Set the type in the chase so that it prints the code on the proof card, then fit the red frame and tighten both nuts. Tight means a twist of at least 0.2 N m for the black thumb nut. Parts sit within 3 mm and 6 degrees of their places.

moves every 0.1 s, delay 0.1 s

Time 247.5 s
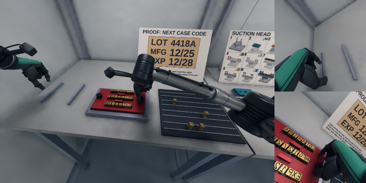C541 R501580332500600500510500599027t515515625i515571626m507544574r490540566l479539560e580553288 L397565336500600500521500402026t515482624i515425625m506457574r490460566l479461559e372535234

R504500510t500513499
R508500508t498514498
R511500507t495513498
R512500503t492510498
R513500501
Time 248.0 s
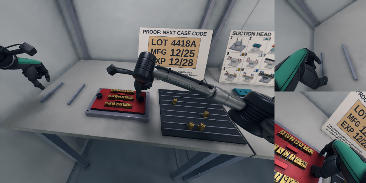C541 R503580336500600500511500599016t524526624i515571626m507544574r490540566l479539560e582552287 L397566336500600500521500402026t515482624i515425625m506457574r490460566l479461559e373535233

R512501497t488501499
R509501494t491495500
R506501491t493491501
R504501491t496489502
R501500491t499490502
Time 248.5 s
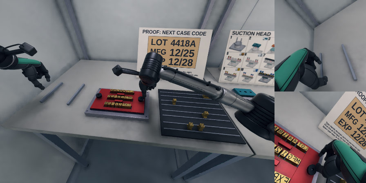C541 R507580334500600500511500599012t510531622i515571626m507544574r490540566l479539560e585553285 L397565336500600500521500402026t515482624i515425625m506457574r490460566l479461559e372535233

R498500491t502490502
R495500492t503493501
R493500494t505498501
R492500496t505500500
R492499498t505502500
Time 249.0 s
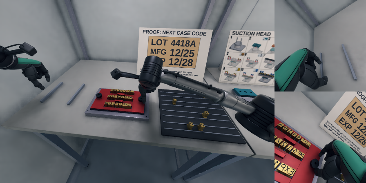C541 R506580330500600500511500599023t512519625i515571626m507544574r490540566l479539560e584554285 L397565336500600500521500402026t515482624i515425625m506457574r490460566l479461559e372535233

R492499500t504503500
R492500503
R492500505t504505500
R493499507t502506499
R496499509t502507499
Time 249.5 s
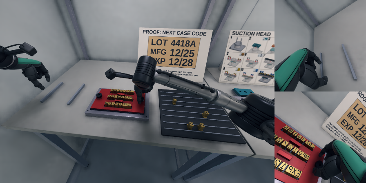C541 R502580331500600500511500599024t516518625i515571626m507544574r490540566l479539560e580554287 L397565336500600500521500402026t515482624i515425625m506457574r490460566l479461559e372535234

R499500509t501508499e499495502
R503500509t500508499
R506501508t498508499
R508500507
R510500506t494507498
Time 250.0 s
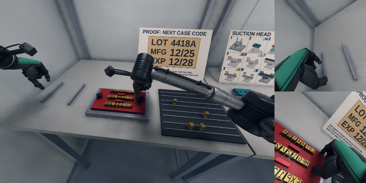C541 R502580335500600500511500599020t521523625i515571626m507544574r490540566l479539560e580552288 L397565336500600500521500402026t515482624i515425625m506457574r490460566l479461559e373535233

R512500503t492505499
R513500501t489503499
R513501497t488498500
R511501493t488493501
R508501491t492489501
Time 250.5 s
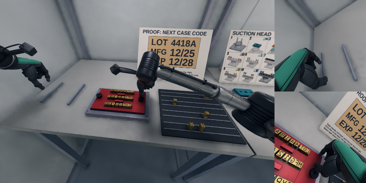C541 R507580335500600500511500599008t513534622i515571626m507544574r490540566l479539560e584552286 L397565336500600500521500402026t515482624i515425625m506457574r490460566l479461559e372535233

R504501491t495487502
R501501491t499487502
R499500491t502492501
R496499492t504495501
R494499494t505500501
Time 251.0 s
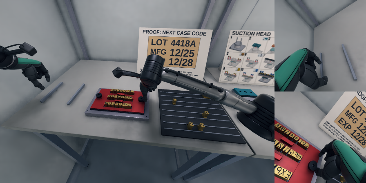C541 R507580331500600500511500599023t510519624i515571626m507544574r490540566l479539560e585553285 L397565336500600500521500402026t515482624i515425625m506457574r490460566l479461559e372535233

R493500496t504503500
R492500497t504505500
R491500500
R492500503t504505500
R493501505t504506500
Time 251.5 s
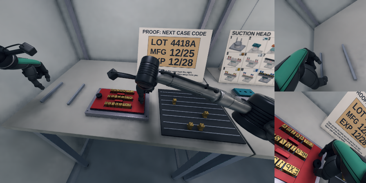C541 R503580330500600500511500599024t513519625i515571626m507544574r490540566l479539560e582553287 L397565336500600500521500402026t515482624i515425625m506457574r490460566l479461559e372535234

R493501507t505508499
R496501509t504509499
R498500509t502510499
R502500509t500510499
R505500509t498509498
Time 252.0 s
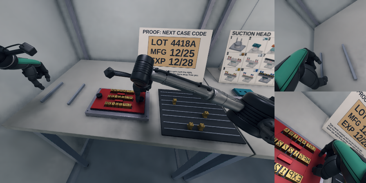C541 R501580333500600500511500599021t519521625i515571626m507544574r490540566l479539560e579553288 L397565336500600500521500402026t515482624i515425625m506457574r490460566l479461559e373535234

R508500508t497507498
R510501506t495505498
R512501503t492503499
R512500500t491499500
R511501497t489495501
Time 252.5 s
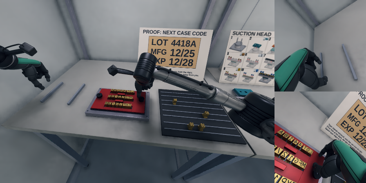C541 R505580336500600500511500599008t520534622i515571626m507544574r490540566l479539560e582553286 L397566336500600500521500402026t515482624i515425625m506457574r490460566l479461559e373535233

R510502494t490491502
R507502491t491488502
R505502490t494485503e508498497
R501502489t498485503
R499501490t502487502
